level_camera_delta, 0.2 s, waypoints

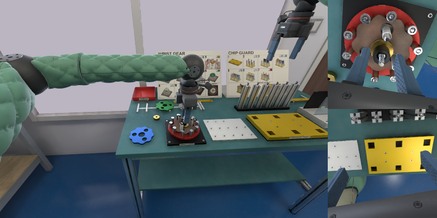R 493 126 595, 0 100 0, 97 0 23, 110. L 90 342 463, -1 100 0, 6 0 -100, 37. Base. Camera 425, 0 54 84, 100 0 0

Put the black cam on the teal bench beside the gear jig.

R500500500 L500505500 B500500500
